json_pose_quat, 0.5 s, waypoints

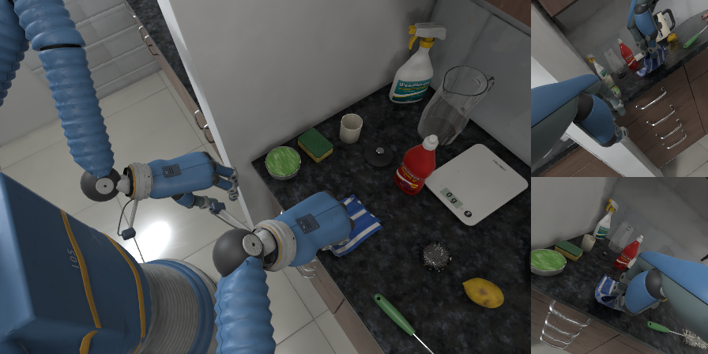R 673 -257 99, 18 0 -98, 98 0 18, 0, tips 26 63 198, 43 81 200, 12 83 199, -18 68 90. L 517 -6 35, 31 -5 -95, -94 14 -31, 34, tips 26 -45 198, 42 -105 200, 11 -104 199, -19 -64 106. Camera 488 -458 865, 17 46 -87, 85 -52 -10
{"right": {"position": [0.673, -0.257, 0.099], "rotation": [0.065, 0.704, 0.704, 0.063], "gripper": 0.000, "thumb": [0.026, 0.063, 0.198], "index": [0.043, 0.081, 0.200], "middle": [0.012, 0.083, 0.199], "ring": [-0.018, 0.068, 0.090]}, "left": {"position": [0.517, -0.006, 0.035], "rotation": [0.102, -0.645, 0.748, -0.121], "gripper": 0.034, "thumb": [0.026, -0.045, 0.198], "index": [0.042, -0.105, 0.200], "middle": [0.011, -0.104, 0.199], "ring": [-0.019, -0.064, 0.106]}}

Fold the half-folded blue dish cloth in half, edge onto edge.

{"right": {"position": [0.640, -0.255, 0.069], "rotation": [0.189, 0.680, 0.683, 0.188], "thumb": [0.030, 0.098, 0.184], "index": [0.037, 0.064, 0.193], "middle": [0.010, 0.068, 0.191]}, "left": {"position": [0.517, -0.005, 0.035], "rotation": [0.103, -0.647, 0.747, -0.118], "thumb": [0.026, -0.044, 0.198], "ring": [-0.019, -0.065, 0.106]}}
